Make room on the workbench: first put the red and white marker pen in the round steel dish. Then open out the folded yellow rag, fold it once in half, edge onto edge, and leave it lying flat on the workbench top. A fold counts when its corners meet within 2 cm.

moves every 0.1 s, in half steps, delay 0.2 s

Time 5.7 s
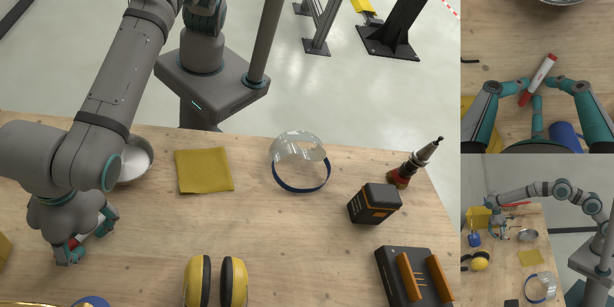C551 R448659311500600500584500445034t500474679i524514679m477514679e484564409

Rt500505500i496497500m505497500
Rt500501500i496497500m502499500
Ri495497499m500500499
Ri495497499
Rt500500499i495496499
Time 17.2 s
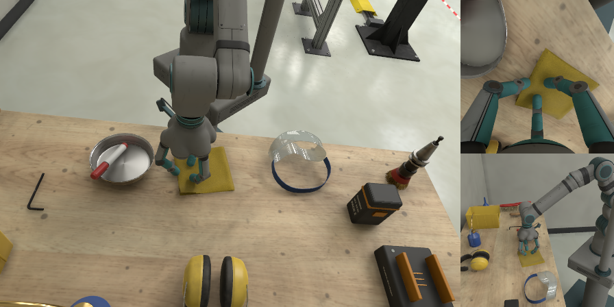C551 R497658359500600500597500523033t500473679i522513679m477513679e502534452

R500504500t500505500i496498500m504498500
Ri496498500m504498500
Rt500505500i496498500m504498500
Rt500505500i496498500m504498500
Rt500505500i496498500m504498500
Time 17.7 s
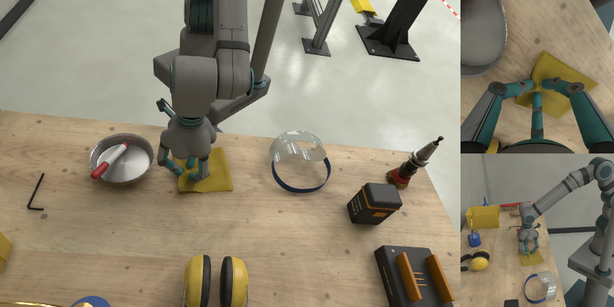C551 R497658359500600500597500523019t500481679i517510679m483510679e502534452

Rt500505500i496498500m504498500
Rt500505500i496497500m504498500
Rt500505500i496497500m504498500
Rt500506500i495497500m505497500
R498504502t500506499i497498499
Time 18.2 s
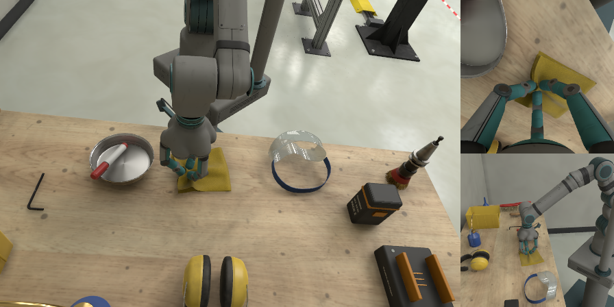C551 R497658359500600500597500523008t500488680i512507679m487508679e502534452

Rt500507499i499499499m502499499
Rt500509495i490494494m510494494
Rt500517490i479487486m521488486
R500504502t500524483i469481476m530482476
Rt500526483i468481475m531481475
hold
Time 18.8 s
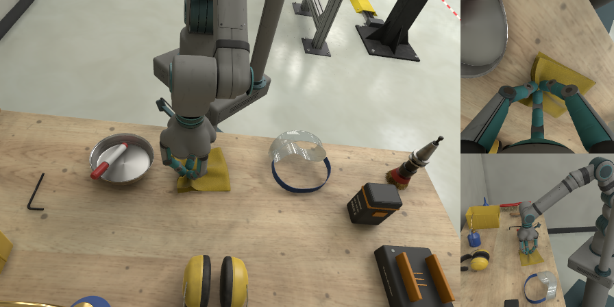C551 R497658359500600500597500523003t500491680i510507679m490507679e502534452

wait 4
R502492502
R506482502
R510472501
R512464501
R510466501
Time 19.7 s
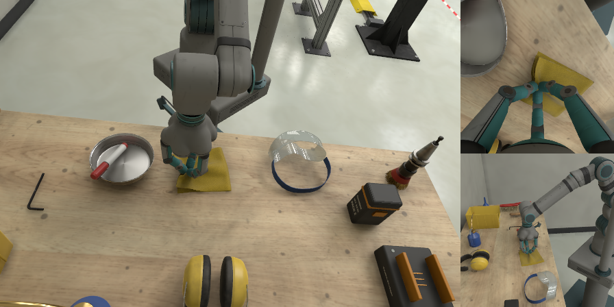C551 R498656360500600500597500523002t500491679i509507679m490507679e502533454

R508474501
R504486502502500500500
hold
hold
hold
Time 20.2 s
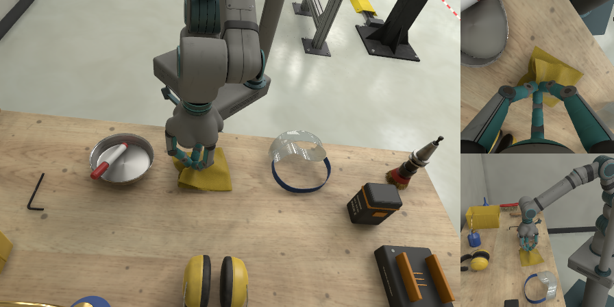C551 R500649360500600500597500523002t500491679i509507679m490507679e502532457

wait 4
R502488498
R506476496500502500500
R509460493500504500500
R513448489500504500500
R517434485500506500500
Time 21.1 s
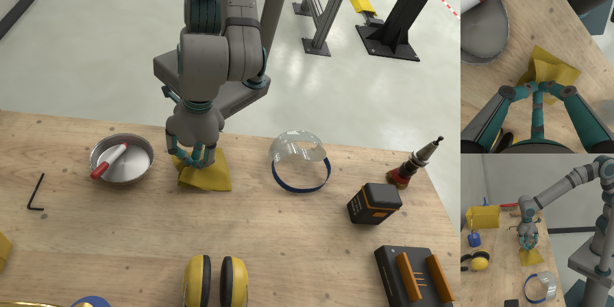C551 R500646359500600500598500522002t500491679i509507679m490507679e502532458

R520426480500506500500
R526420476500506500500
R528422476502506500500
R530424473502506500500
R534426469500508500500
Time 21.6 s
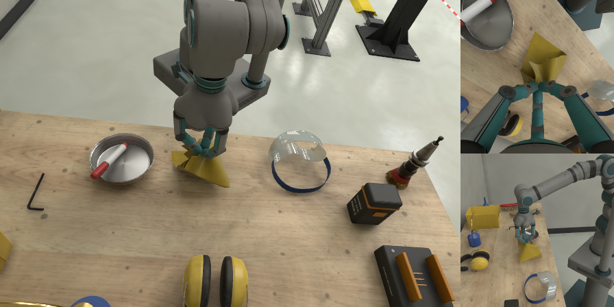C551 R506626354500600500599500516002t500491679i509507679m490507679e503531458

R537428467500508500500
R539430465500508500500
R541434465500508500500
R543436462500508498500
R543438460500510498500
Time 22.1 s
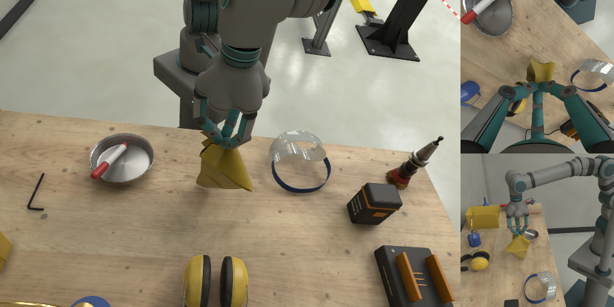C551 R516606345499600500600501509002t500491679i509507679m490507679e506532451

R545442460500508500500
R541450465500506500500
R534460469500506498500
R524470478500504498500
R517482485500502500500
